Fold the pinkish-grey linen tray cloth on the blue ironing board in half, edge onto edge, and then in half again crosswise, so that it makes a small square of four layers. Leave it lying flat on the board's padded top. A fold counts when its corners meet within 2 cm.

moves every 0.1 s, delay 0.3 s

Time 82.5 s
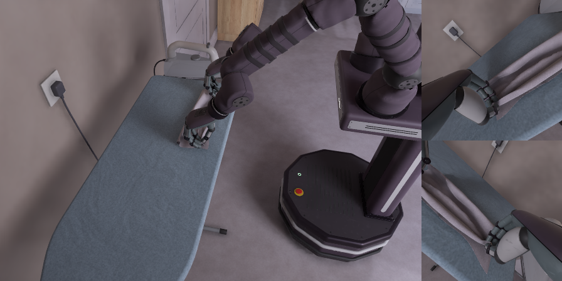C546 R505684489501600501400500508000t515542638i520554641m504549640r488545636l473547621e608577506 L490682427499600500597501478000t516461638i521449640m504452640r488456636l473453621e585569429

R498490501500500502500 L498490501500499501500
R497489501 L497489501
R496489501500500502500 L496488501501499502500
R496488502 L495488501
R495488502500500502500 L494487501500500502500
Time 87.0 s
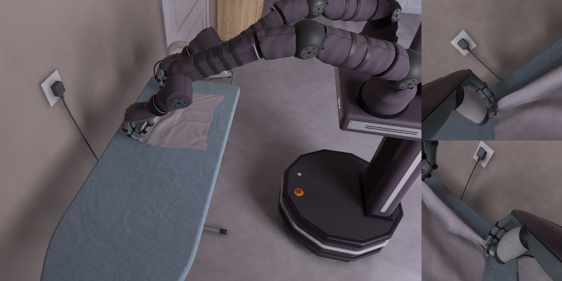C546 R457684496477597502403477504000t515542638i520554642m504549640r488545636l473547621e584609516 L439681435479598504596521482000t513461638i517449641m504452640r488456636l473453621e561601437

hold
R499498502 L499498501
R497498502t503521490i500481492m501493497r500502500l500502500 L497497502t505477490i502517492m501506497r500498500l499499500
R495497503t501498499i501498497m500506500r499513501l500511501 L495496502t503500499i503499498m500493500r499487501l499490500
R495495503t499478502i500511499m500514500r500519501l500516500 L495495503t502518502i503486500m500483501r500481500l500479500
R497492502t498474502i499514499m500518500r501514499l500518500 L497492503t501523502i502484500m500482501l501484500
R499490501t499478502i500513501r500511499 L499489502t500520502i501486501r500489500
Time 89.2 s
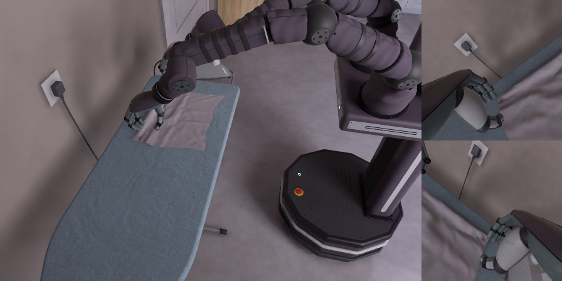C546 R467673495491600501401490514037t515516639i521568640m504567640r488568636l473571621e586600520 L450670432491600502597509480036t515483640i521433640m504432641r488432636l473429621e566591438

R515510498500503496500 L516510496499500496500
R513511498499503496500 L513510497499501496500
R510511499499503497500 L510510498499501497500
R507507500 L506506499
hold
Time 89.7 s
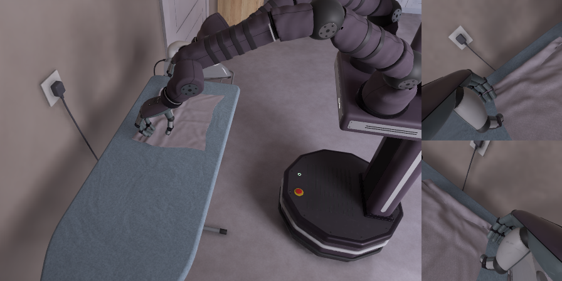C546 R474677493498600501402497518037t515516639i521568640m504567640r488568636l473571621e588596519 L457674430498600501598503479036t515483640i521433640m504432641r488432636l473429621e568587436

R503500501500500499500
L502499501
hold
hold
R500502500 L501502501
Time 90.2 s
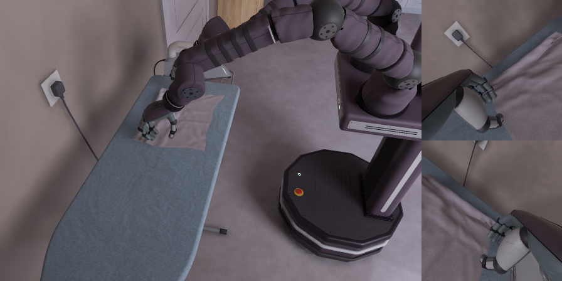C546 R477679493500600500402500520037t515516639i521568640m504567640r488568636l473571621e588596518 L459677429500600501598500478036t515483640i521433640m504432641r488432636l473429621e568587436

R499506501 L501505501499499500500
R499511501 L501510501
R498514501 L502512501
R499514501 L502512502500499500500
R499512501 L502510501
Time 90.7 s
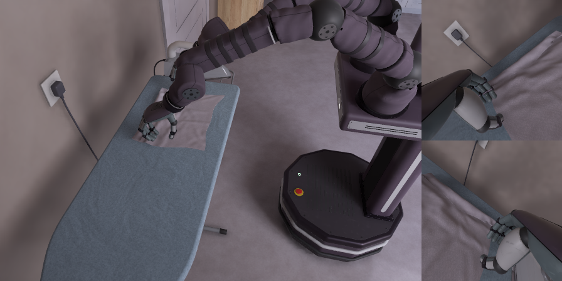C546 R476680493501600500402501520037t515516639i521568640m504567640r488568636l473571621e587597518 L459678429500600500598500479036t515483640i521433640m504432641r488432636l473429621e568587436

L501506501
R501503501
L501500501
hold
hold
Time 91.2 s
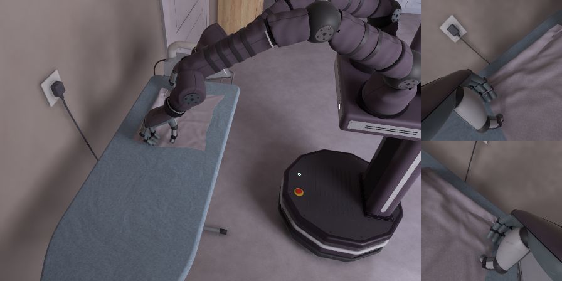C546 R475685493501600500402501520037t515516639i521568640m504567640r488568636l473571621e586601517 L459683429500600500598500480036t515483640i521433640m504432641r488432636l473429621e567589437

hold
R501500501 L502500501
R501501501 L502501501
R501503501 L501502501
R502503501 L501503501
R502503501 L501503501
R502503501 L501503501
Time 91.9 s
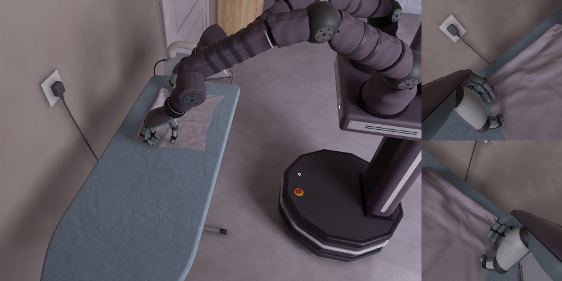C546 R475686493501600500402501520037t515516639i521568640m504567640r488568636l473571621e586601517 L459683429500600500598500480036t515483640i521433640m504432641r488432636l473429621e567589437

Rt500501500 L502503501
Ri500499500 L502504501
R502504501 Lm499501500
Ri500500501r500497500l500496500 Lr500504500l500504500
Rt500509499i500496499m500498500r500495500l500495500 L502503500t501493499i500503499m500502499r500506500l500506500
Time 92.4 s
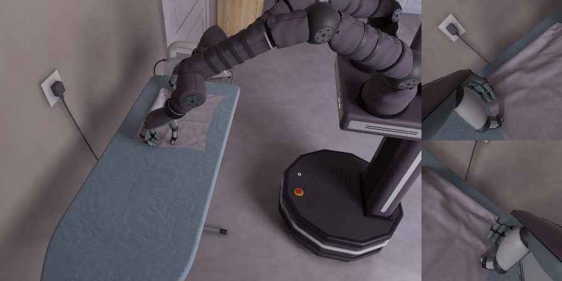C546 R475687493500600500402500520037t515516639i521568640m504567640r488568636l473571621e586602517 L459684429500600500598500480036t515483640i521433640m504432641r488432636l473429621e566590437

R502503501t501517497i499492498m500496499 Lt501485498i500507499m501503499
Rt502522495i499489497m500494498r500497500l500497500 Lt501480496i499509498m501504499
Rt502520495i499490497m500493498r500497500l500497500 L501502501t501480495i499510497m500506498r500502500l500502500
R502502501t501510498i500493499m500494500r500496500l500495500 Lt501486496i500509498m500507499r500504500l500504500
Rt498483505i501506504m500502503r500501500l500501500 L502501501t499514504i501495503m500500502r500498500l500499500
R502499501t498478506i501509504r500503500 L502498501i501490504m500497503r500497500
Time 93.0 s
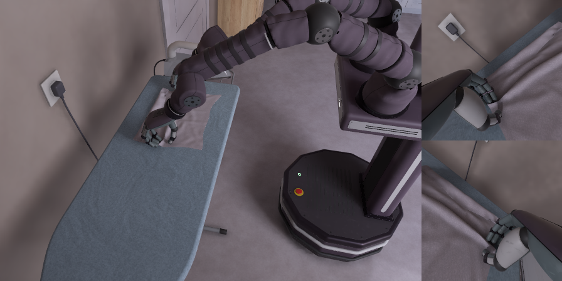C546 R475687493500600500402500520015t516532637i520560638m504563639r488563636l473565621e586602517 L459684429500600500598500480019t516471638i521439639m504436639r488438636l473435621e566590436

Ri501510503m499505503 Lt499516504i501489504m499496503
Rt499489501i501507502m499503502 Lt500509501i501492502m499497502
Ri501505501 Lt500506501i500494502
R502502501
Lm500498501
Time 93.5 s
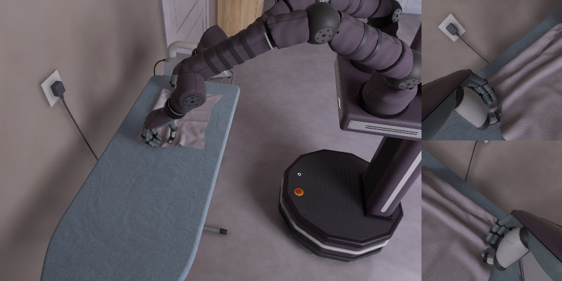C546 R475687493500600500402500520024t515523640i521562641m504563641r488563636l473565621e586602517 L459684429500600500598500480022t515476639i521439640m504438640r488437636l473434621e566590437

Rt500502500i500502501 L501502500
Rt501504500 Lt500501500
Ri500501501
R502503501
Rt500502500i500499500m501499500r500499500l500498500 Lt500499500i500498501m500500501r500501500l500502500
Rt500505499i500497499m501498499r500493500l500494500 Lt500495499i500502499m500502499r500507500l500507500
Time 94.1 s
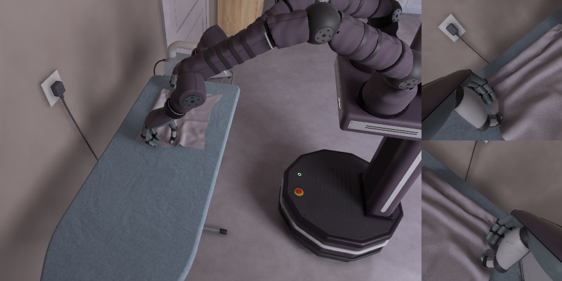C546 R475686493500600500402500520030t515519640i521564641m504563641r488563636l473565621e586602517 L459684429500600500598500480028t515480640i521437641m504438641r488437636l473434621e566590436

Rt501512498i499493498m500496499 Lt501488497i500506498m500504498
R502503501t501517496i499490497m500494498 Lt501483496i500509497m500505498
Ri499491498r500498500l500498500
R503502501t500505499m500496499r500497500l500497500 L502501501t500494499m500503500r500502500l500502500
Rt499497502i500499501m500498501r500496500l500496500 L502501501t499512503i500494502m500497502r500496500l500496500
